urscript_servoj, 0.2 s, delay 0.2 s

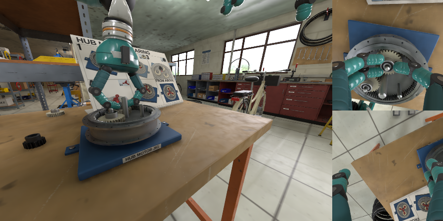R joints 111 83 -43 120 121 -113 -17, 370 -237 245, 0 0 -100, 0 100 0, 126, tips 0 -75 146, 12 74 147, -12 74 147. L joints 122 43 -88 96 -76 84 16, 474 31 58, -4 7 -100, 48 -88 -8, 14, tips 0 17 129, 12 -13 131, -12 -14 131. Torso joints 406. Base. Camera 190 -20 130, 94 -21 -28, -22 -98 0
servoj([1.9336, 1.4414, -0.7587, 2.0863, 2.1148, -1.9762, -0.3026]) # right
rq_move(0) # right
set_thumb([0.000, -0.075, 0.146]) # right
set_index([0.012, 0.074, 0.147]) # right
set_middle([-0.012, 0.074, 0.147]) # right
servoj([2.1350, 0.7580, -1.5283, 1.6771, -1.3276, 1.4741, 0.2728]) # left
rq_move(228) # left
set_thumb([0.000, 0.017, 0.129]) # left
set_index([0.012, -0.013, 0.131]) # left
set_middle([-0.012, -0.014, 0.131]) # left
set_torso([0.406])
set_base([0.000, 0.000, 0.0000])

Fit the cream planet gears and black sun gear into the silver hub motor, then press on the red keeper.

servoj([2.1356, 0.7585, -1.5271, 1.6776, -1.3274, 1.4753, 0.2732]) # left
rq_move(211) # left
set_thumb([0.000, 0.022, 0.129]) # left
set_index([0.012, -0.018, 0.131]) # left
set_middle([-0.012, -0.019, 0.131]) # left
set_base([0.000, 0.000, 0.0002])
